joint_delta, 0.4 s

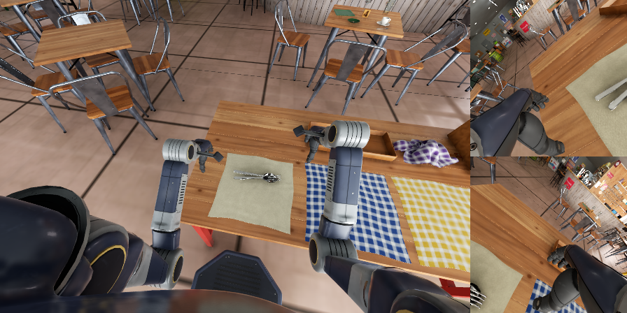R joints 1 29 -5 99 0 -90 5, 550 -174 148, 1 0 -100, 100 0 1, 79, tips 15 0 125, 21 93 126, 4 95 125, -12 93 122, -28 95 107. L joints -4 7 8 109 1 -79 -3, 474 209 74, 1 0 -100, -100 0 -1, 83, tips 15 0 125, 21 -102 125, 4 -93 125, -12 -93 122, -28 -96 106. Torso joints 590. Base. Head 12 54. Camera 105 15 661, 57 12 -81, 20 -98 0

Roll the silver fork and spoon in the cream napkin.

R474444484471473589539488t500506500i500496500m500492500r500492500l501492502 L457552466417452536574490t500493500i500498500m500508500r500508500l500510502 B500500500 E499500
